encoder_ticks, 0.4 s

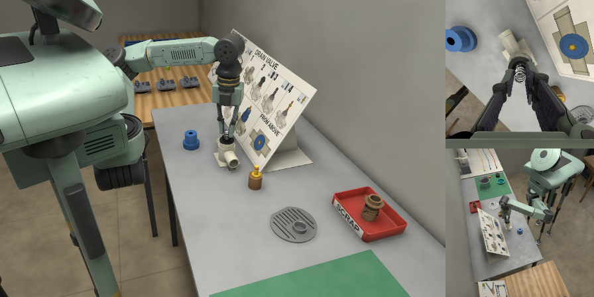R joints -71 108 64 122 60 101 -97, 577 29 120, 0 0 -100, 64 -77 0, 19. Torso joints 584. Base. Camera 58 -619 611, 51 65 -56, 80 -60 2
1238,3281,2776,3433,2733,3197,939,19,584,0,0,2048

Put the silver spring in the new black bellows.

1237,3274,2788,3444,2744,3187,937,13,584,0,0,2048
